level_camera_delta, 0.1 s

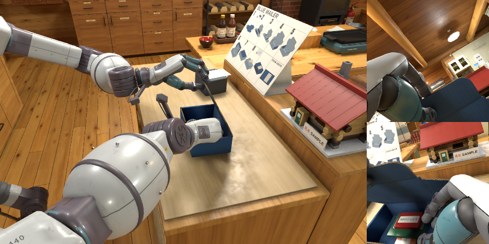R 45 496 659, -12 66 74, 99 1 15, 22, tips 22 37 154, 30 79 155, 6 79 155. L 58 382 774, 85 50 12, -50 86 -7, 8, tips 21 -44 153, 30 -73 155, 6 -72 155. Base. Camera 1388, 0 57 82, 100 1 0

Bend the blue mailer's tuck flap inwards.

R493514526492500498499t500500499i500500500m500500500 L500499500500500500499t500500500i500500501m500500501 B500500500
